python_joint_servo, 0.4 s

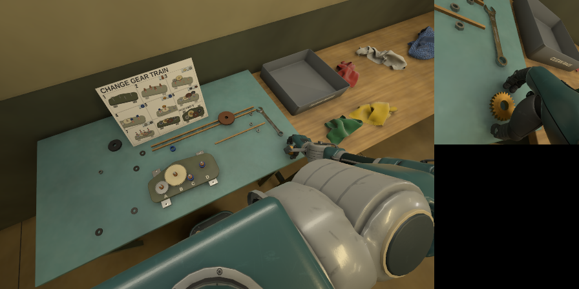R joints -50 64 0 95 -6 -24 94, 262 -509 864, 0 -1 -100, 86 -51 1, 66, tips 14 6 124, 23 87 125, 6 87 125, -10 40 66, -21 39 59. Torso joints 915. Base. Camera 106 -32 1616, 40 -19 -89, -43 -90 0
arm.servo_j([-0.880, 1.117, -0.001, 1.657, -0.109, -0.425, 1.641])
arm.gripper.move(0.066)
arm.move_thumb(0.014, 0.006, 0.124)
arm.move_index(0.023, 0.087, 0.125)
arm.move_middle(0.006, 0.087, 0.125)
arm.move_ring(-0.010, 0.040, 0.066)
arm.move_little(-0.021, 0.039, 0.059)
torso.move(0.915)
base.move(0.000, 0.000, 0.000)

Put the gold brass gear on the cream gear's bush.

arm.servo_j([-0.893, 1.121, 0.005, 1.652, -0.101, -0.406, 1.645])
arm.gripper.move(0.053)
arm.move_thumb(0.015, 0.013, 0.124)
arm.move_index(0.024, 0.081, 0.125)
arm.move_middle(0.006, 0.081, 0.125)
arm.move_little(-0.022, 0.039, 0.059)
